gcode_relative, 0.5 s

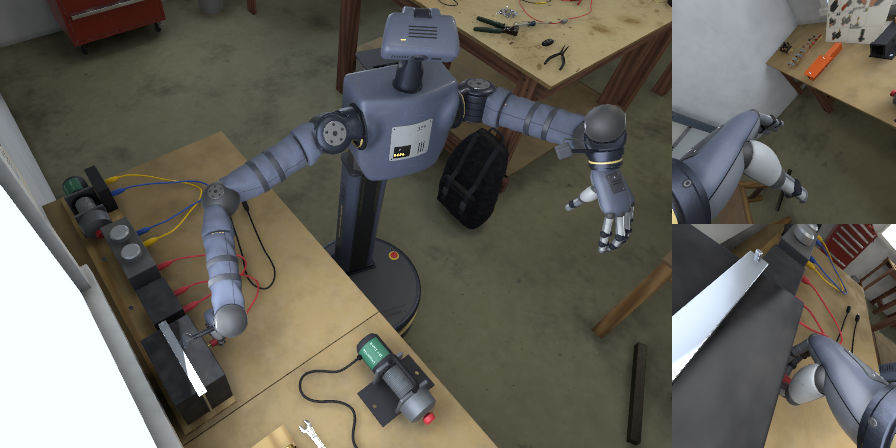R 374 -633 60, 14 -4 -99, -98 -17 -13, 11, tips 15 33 124, 24 58 126, 6 60 125, -10 43 56, -22 41 51. L 586 170 461, 0 0 -100, -100 0 0, 96, tips 15 12 123, 21 -106 124, 4 -106 125, -13 -107 122, -28 -104 102. Base. Camera 962 -593 1248, -56 26 -79, 36 93 5

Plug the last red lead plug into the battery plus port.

T1 G91 G1 X1.0 Y-3.2 Z-0.1 A0.0 B0.0 C0.0 S0.0
T1 M100 (thumb) 1.6 14.7 -7.9
T1 M100 (index) -1.3 -7.7 -4.2
T1 M100 (middle) -0.4 -8.0 -4.1
T1 M100 (ring) -0.9 -0.2 0.4
